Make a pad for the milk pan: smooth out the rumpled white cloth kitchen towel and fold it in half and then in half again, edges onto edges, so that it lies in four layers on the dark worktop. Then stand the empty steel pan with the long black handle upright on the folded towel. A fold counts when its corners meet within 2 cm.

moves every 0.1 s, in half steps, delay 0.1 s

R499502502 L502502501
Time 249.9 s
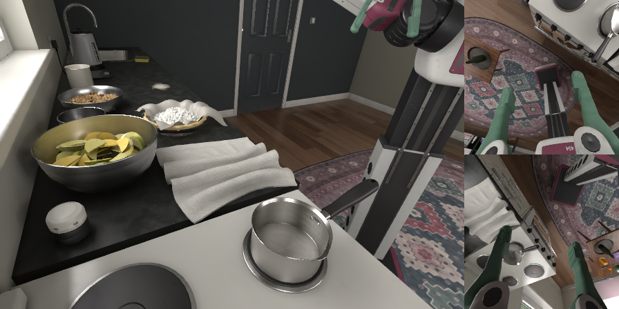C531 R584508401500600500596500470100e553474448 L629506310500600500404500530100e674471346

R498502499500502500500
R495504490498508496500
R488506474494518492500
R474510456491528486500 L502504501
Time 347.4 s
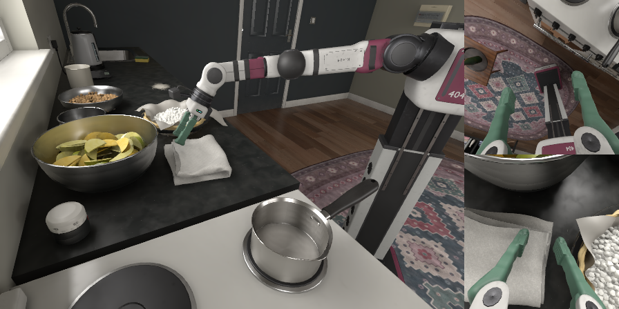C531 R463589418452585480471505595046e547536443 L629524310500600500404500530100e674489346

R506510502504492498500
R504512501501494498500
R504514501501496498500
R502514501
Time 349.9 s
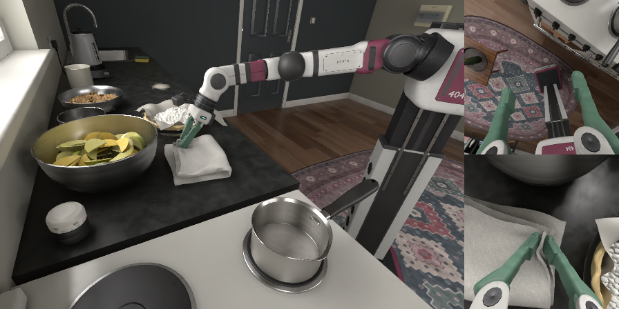C531 R466592413454586479465504593005e547537444 L629524310500600500404500530100e674489346

R500502500500500500504
R500502500
hold
hold
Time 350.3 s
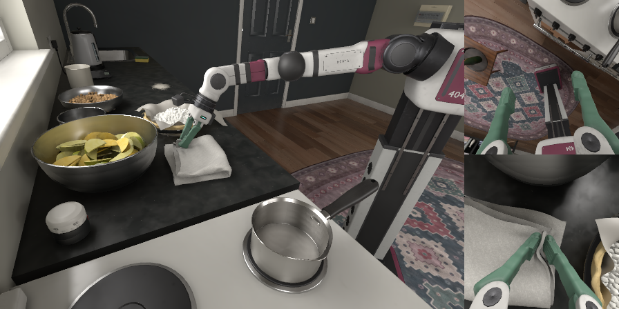C531 R466592413454586479465504593005e547537444 L629524310500600500404500530100e674489346

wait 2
R500498500
R500492500503500500500
R497484500
R496478499502500501500
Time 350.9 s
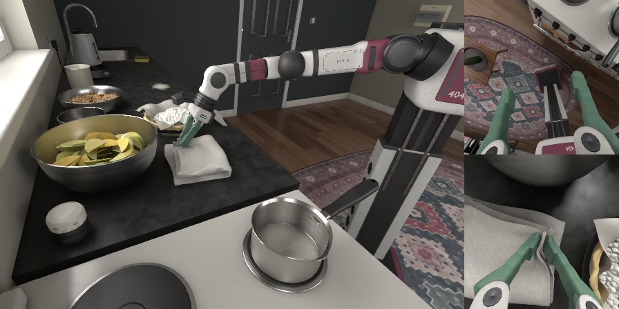C531 R466591413454587480465503594005e547536444 L629524310500600500404500530100e674489346

R494478500
R494482500502502501500
R490486499503502503500
R484492497502500504500
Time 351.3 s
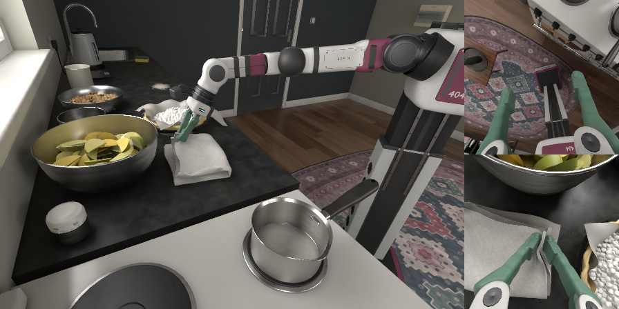C531 R465586413453586481465502594005e546534444 L629524310500600500404500530100e674489346

R483496495500500506500
R484498494500500506500
R487498497
R493500499500500503500
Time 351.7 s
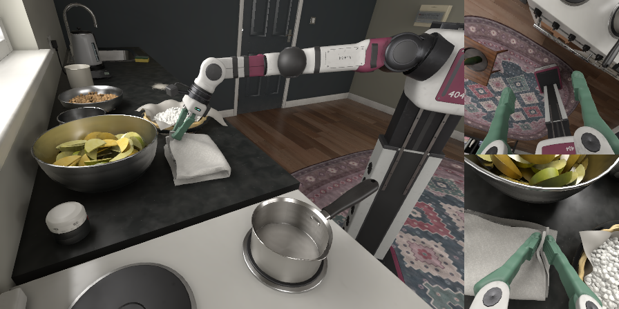C531 R461584412451585481465500594005e546533439 L629524310500600500404500530100e674489346

R497502500
hold
hold
R497502500500500503500
R496504499499500504500
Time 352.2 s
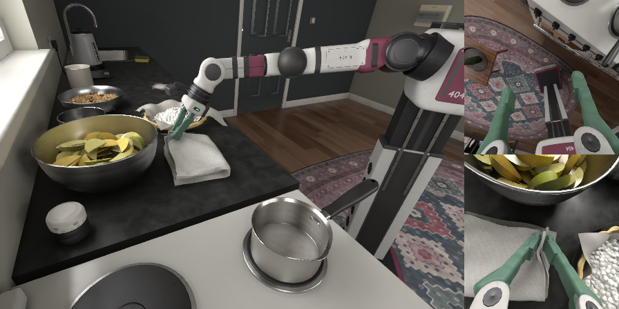C531 R461584412450584482465500594005e546533438 L629524310500600500404500530100e674489346

R493508499498498506500
R492512501498498506500
R495514503498500506500
R497516503
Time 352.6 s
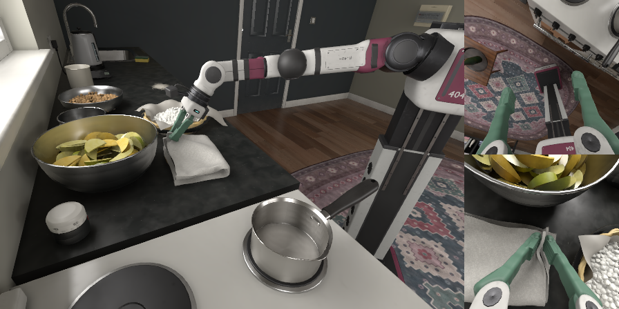C531 R460585412447583480464499593005e546535438 L629524310500600500404500530100e674489346

R497516503499500502500
R499516502
R499512502
R497508503
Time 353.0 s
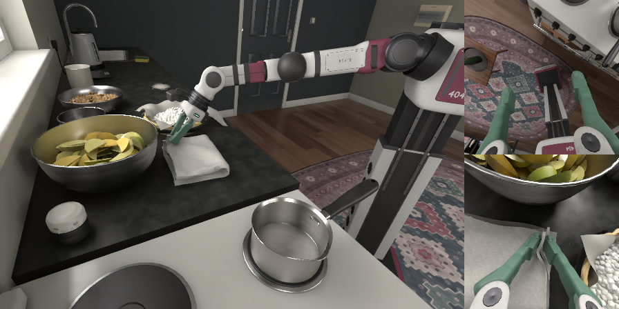C531 R459589413446581479464500593005e546537438 L629524310500600500404500530100e674489346

R499506502
hold
hold
hold
R499500502499500502527
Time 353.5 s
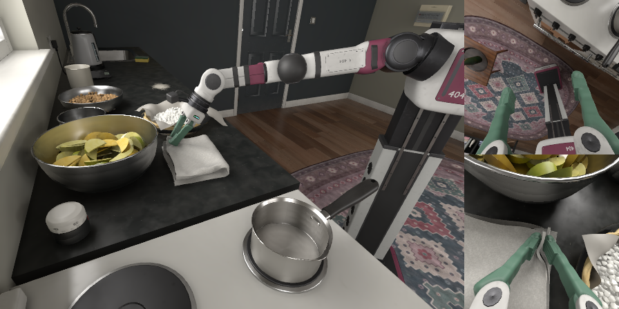C531 R459590413445581479464500593005e546538438 L629524310500600500404500530100e674489346

R497500503
R498500506500500503500
R496500507500500503500
R495498509499500504500
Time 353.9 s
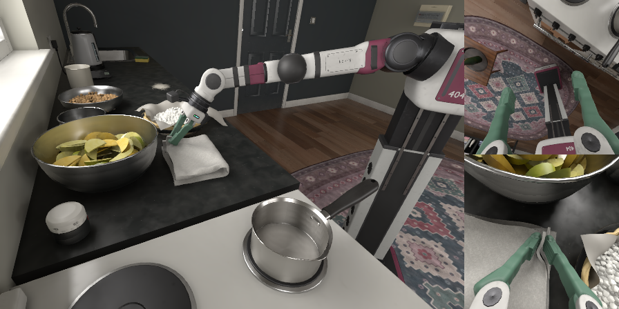C531 R459589414444580479464500593006e546538439 L629524310500600500404500530100e674489346

R496498507
R499496507499498502500
R499490507
R503478505
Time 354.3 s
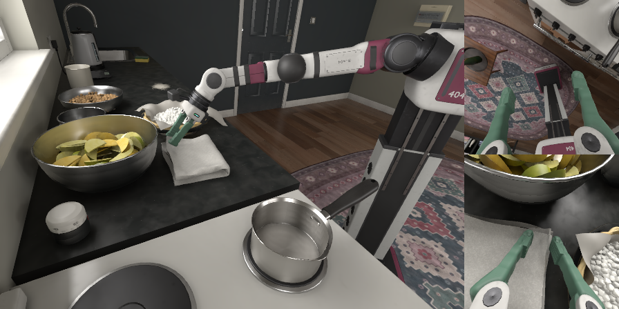C531 R458589415443579478464500593032e547538441 L629524310500600500404500530100e674489346

R509466502501500498500
R518460497505502494500
R525458493509502489500
R526464491511502488500
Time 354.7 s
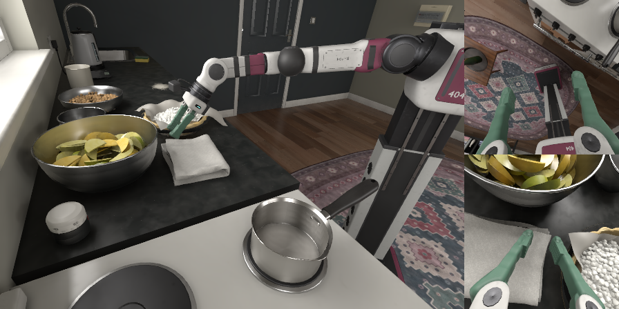C531 R459583416444580479464500593032e547533446 L629524310500600500404500530100e674489346

R524474491509502489500
R512486495505502494500
hold
hold
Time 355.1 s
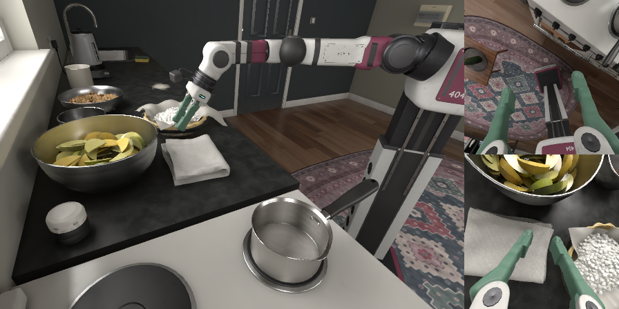C531 R464575414449585486466495594032e546527447 L629524310500600500404500530100e674489346

R500504500
R500504500500500500510
R499512502500498500500
R495522506497498500500
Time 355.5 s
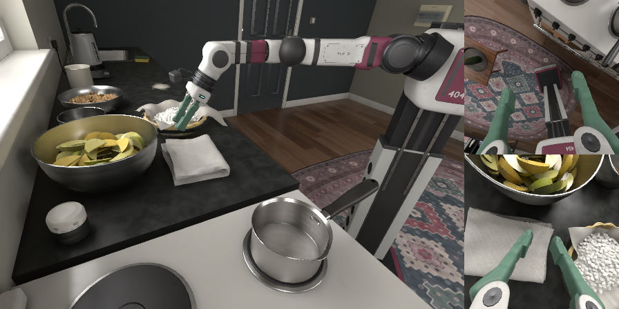C531 R464575414450585486466496594032e546527446 L629524310500600500404500530100e674489346

R489532509496498502500
R487538512495498503500
R487542512495500503500
R488540514496500502500
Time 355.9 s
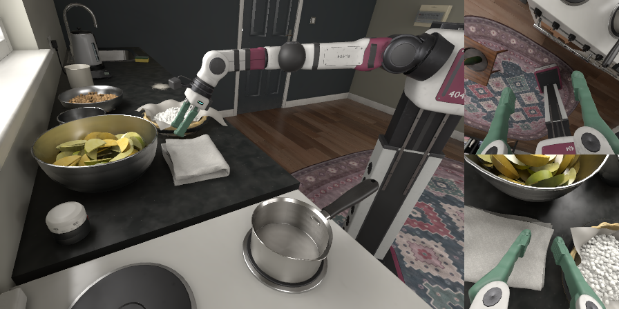C531 R462581416449584482464498593042e546531445 L629524310500600500404500530100e674489346

R493532508496498502500
R496524505
R499520502
R500516500
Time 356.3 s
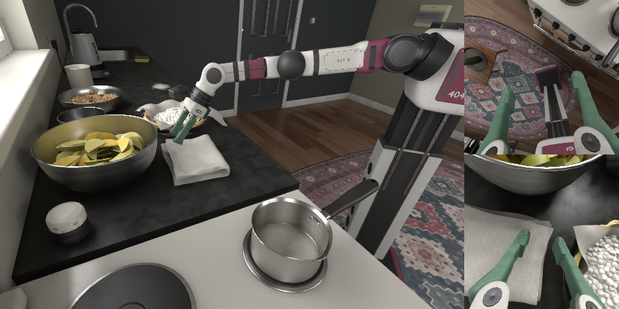C531 R461589418449583480463500593042e547536442 L629524310500600500404500530100e674489346

R500512500
R499510502
hold
hold
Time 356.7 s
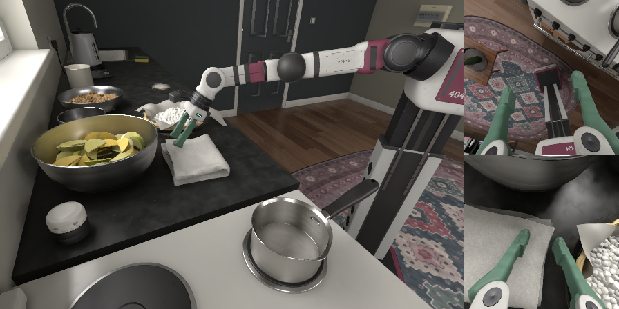C531 R461591418448583480463500593042e547538441 L629524310500600500404500530100e674489346

hold
R500502500
R498502499500502500464
R500500497
R500498494
R502500491
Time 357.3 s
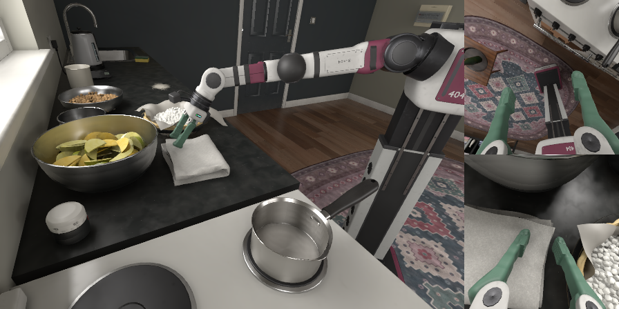C531 R461591418448583480464500593042e547538441 L629524310500600500404500530100e674489346

R504502490
R504502490499502502500
R504502490
R504502490500500500500
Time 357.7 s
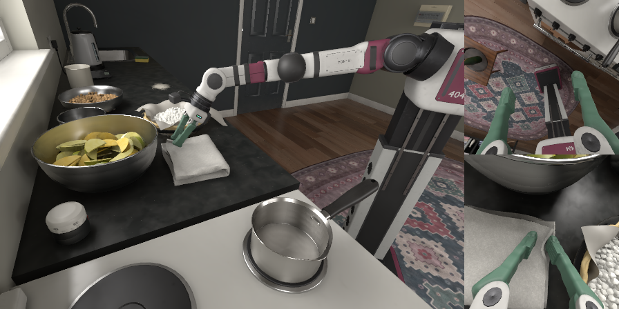C531 R461591416448583480464500593018e547538442 L629524310500600500404500530100e674489346

R504502490500498500497
hold
R500502497500500500500
hold
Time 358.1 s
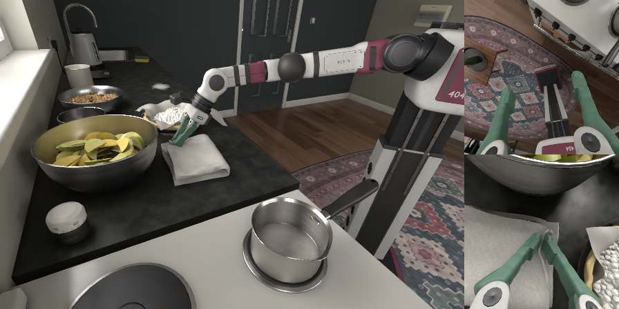C531 R462591414448583480464500593003e547538442 L629524310500600500404500530100e674489346

R500502500500500500509
R500502500500500500490
hold
hold
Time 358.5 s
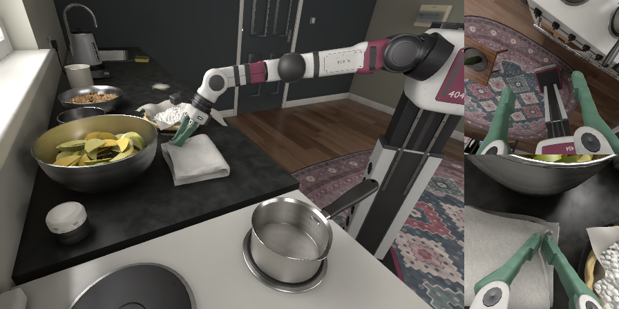C531 R462591414448583480465500593002e547538442 L629524310500600500404500530100e674489346

R500502500500500500509
R500502500500500500490
hold
hold
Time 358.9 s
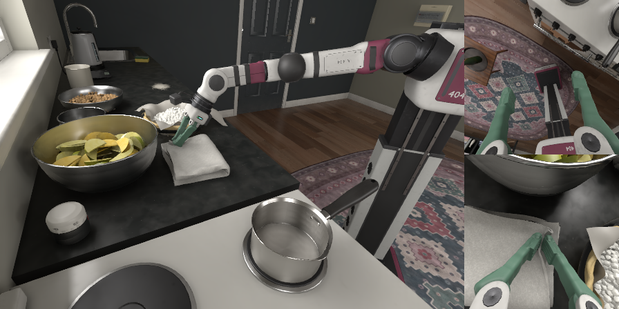C531 R462591413448583480465500594002e547538442 L629524310500600500404500530100e674489346

R500500500500500500509
hold
R500502500500500500490
hold
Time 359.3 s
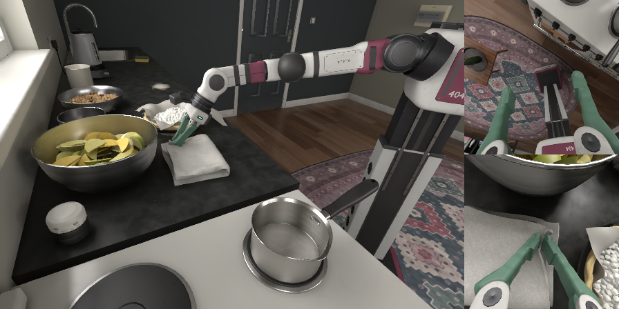C531 R462591413448583480465500594002e547538442 L629524310500600500404500530100e674489346

hold
R500502500500500500509
R500502500500500500490
hold
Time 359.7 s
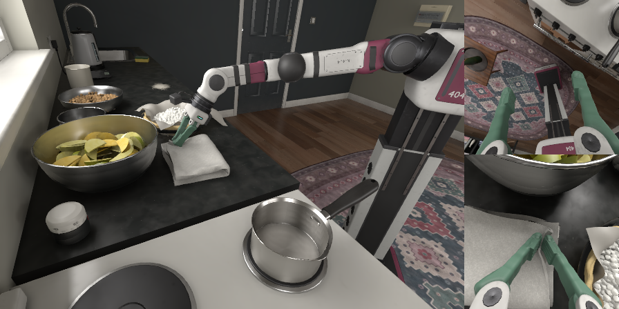C531 R462591413448583480465500594002e547538442 L629524310500600500404500530100e674489346

R500502500500500500509
hold
R500502500500500500490
R499502502500500500508
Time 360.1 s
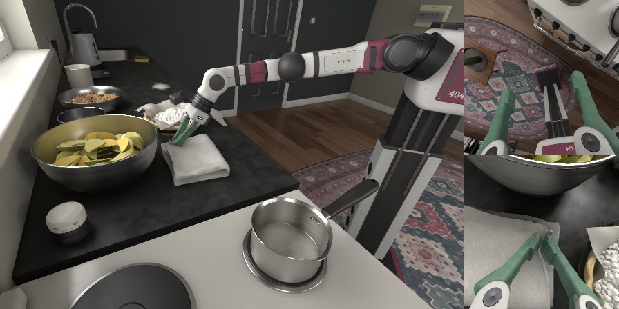C531 R462591413448583480465500594003e547538442 L629524310500600500404500530100e674489346

hold
R497502497
R494502498500500503500
R491502498
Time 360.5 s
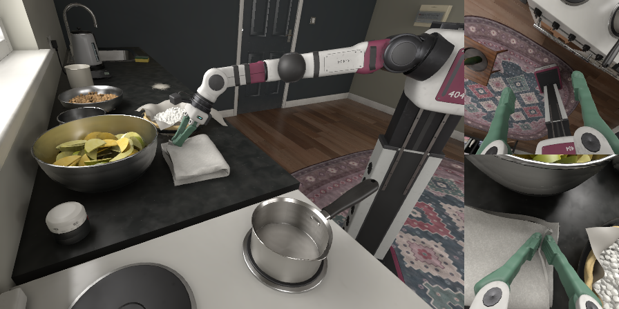C531 R462591413448583480464500593002e547538441 L629524310500600500404500530100e674489346

R489500498499500504500
R487500497499500504500
R487500497499500504500
R487500497499500504500
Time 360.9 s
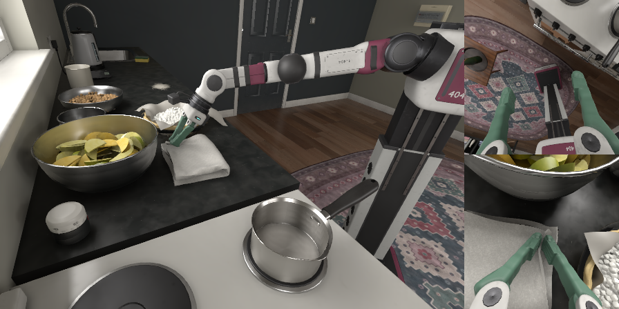C531 R459590413446581480464500593002e546538439 L629524310500600500404500530100e674489346

R487502497499500504500
R491502498
R494502498499500502500
hold
